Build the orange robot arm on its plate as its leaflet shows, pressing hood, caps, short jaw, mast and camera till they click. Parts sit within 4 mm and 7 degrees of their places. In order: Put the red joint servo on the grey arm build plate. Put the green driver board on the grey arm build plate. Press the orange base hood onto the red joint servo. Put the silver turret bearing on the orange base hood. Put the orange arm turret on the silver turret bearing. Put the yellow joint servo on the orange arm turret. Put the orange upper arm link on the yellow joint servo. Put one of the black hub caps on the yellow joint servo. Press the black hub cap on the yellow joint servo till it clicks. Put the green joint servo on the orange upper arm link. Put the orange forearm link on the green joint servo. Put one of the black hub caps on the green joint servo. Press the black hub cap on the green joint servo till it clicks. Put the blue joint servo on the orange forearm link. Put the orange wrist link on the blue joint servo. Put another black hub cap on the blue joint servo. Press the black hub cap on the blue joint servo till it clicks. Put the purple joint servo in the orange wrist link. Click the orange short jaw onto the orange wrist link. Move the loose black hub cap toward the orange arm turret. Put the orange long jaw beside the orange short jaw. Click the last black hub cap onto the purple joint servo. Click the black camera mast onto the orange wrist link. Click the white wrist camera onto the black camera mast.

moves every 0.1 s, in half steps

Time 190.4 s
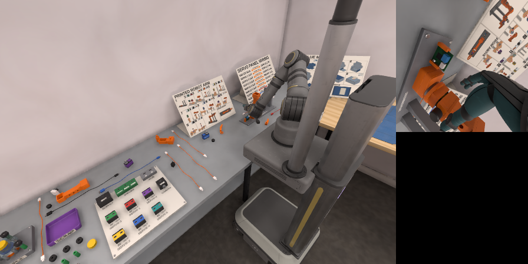C538 R569669523566531568426514566078t513494605i520585606m506584605e604583475

R499506503524534518500e487564531
R504506505524530518500
R506506505516520512500
hold
hold
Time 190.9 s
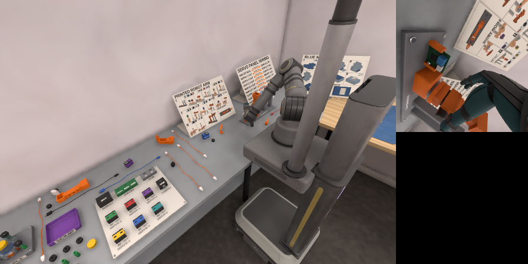C538 R570670523575530560438499578078t513494605i520585606m506584605e601594480

hold
R515504514
R530508528502500499500
R537510532502502499500
R529510525
R517506514
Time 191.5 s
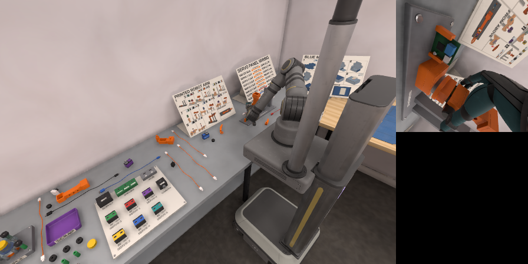C538 R575671527575529559438498579078t513494605i520585606m506584605e603593480

hold
hold
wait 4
R500502500
hold
hold
